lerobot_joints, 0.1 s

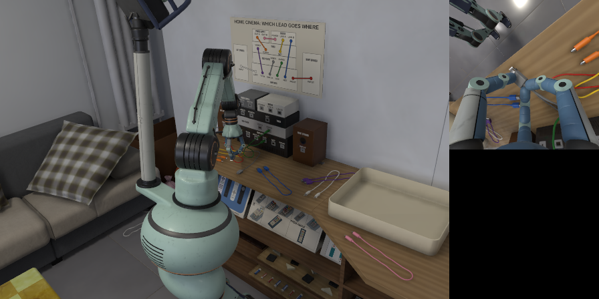R joints -33 43 91 -9 51 16, 407 265 82, -14 -14 -98, 91 37 -19, 13, tips 0 -24 145, 8 6 136, -7 6 136. Torso joints 277. Base. Camera -716 -866 923, 61 65 -45, 70 -71 -7
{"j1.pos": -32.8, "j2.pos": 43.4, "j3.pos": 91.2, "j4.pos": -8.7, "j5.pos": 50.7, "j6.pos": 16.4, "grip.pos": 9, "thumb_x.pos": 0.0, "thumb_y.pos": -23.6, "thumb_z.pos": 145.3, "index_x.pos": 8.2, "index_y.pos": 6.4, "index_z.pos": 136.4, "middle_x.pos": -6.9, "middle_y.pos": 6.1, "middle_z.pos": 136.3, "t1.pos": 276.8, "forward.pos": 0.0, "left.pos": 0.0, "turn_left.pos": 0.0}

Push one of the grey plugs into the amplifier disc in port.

{"j1.pos": -36.1, "j2.pos": 42.1, "j3.pos": 93.1, "j4.pos": -17.0, "j5.pos": 49.7, "j6.pos": 13.8, "grip.pos": 0, "thumb_x.pos": 0.0, "thumb_y.pos": -5.3, "thumb_z.pos": 135.2, "index_x.pos": -1.9, "index_y.pos": -1.4, "index_z.pos": 128.9, "middle_x.pos": 3.4, "middle_y.pos": -1.4, "middle_z.pos": 128.7, "t1.pos": 276.8, "forward.pos": -0.2, "left.pos": 0.0, "turn_left.pos": 0.0}
